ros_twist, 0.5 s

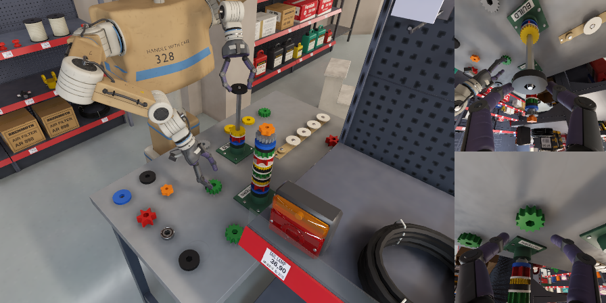R 470 -185 59, 41 28 -87, -58 82 0, 69, tips 0 -43 146, 0 42 147. L 396 21 290, 43 -25 -87, 50 87 -1, 52, tips 0 34 146, 0 -34 146. Base. Camera 987 -646 754, -53 55 -65, 71 70 1

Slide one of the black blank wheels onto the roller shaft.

right_twist: {linear: {x: 0.000, y: 0.000, z: 0.000}, angular: {x: 0.00, y: 0.00, z: 0.00}}
right_gripper: {position: 0.069}
right_thumb: {thumb_x: 0.000, thumb_y: 0.000, thumb_z: 0.000}
right_index: {index_x: 0.000, index_y: 0.000, index_z: 0.000}
left_twist: {linear: {x: 0.000, y: 0.001, z: -0.020}, angular: {x: 0.00, y: 0.00, z: 0.00}}
left_gripper: {position: 0.037}
left_thumb: {thumb_x: 0.000, thumb_y: 0.000, thumb_z: 0.000}
left_index: {index_x: 0.000, index_y: 0.000, index_z: 0.000}
cmd_vel: {linear: {x: 0.000, y: 0.000}, angular: {z: 0.000}}
